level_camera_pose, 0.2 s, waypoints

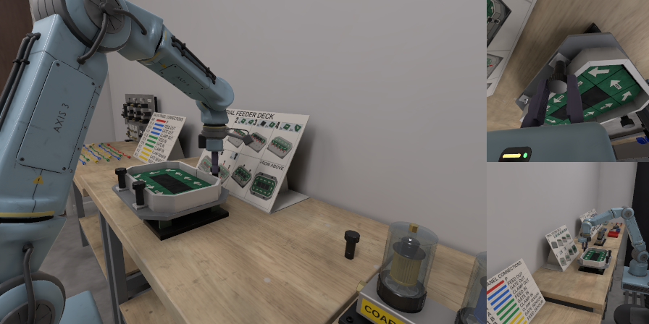R -75 197 669, 0 100 -1, 8 -1 -100, 26. Base. Camera 315, 1 26 97, 100 -2 0
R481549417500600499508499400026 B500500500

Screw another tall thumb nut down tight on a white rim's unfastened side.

R480549417499600499478499403000
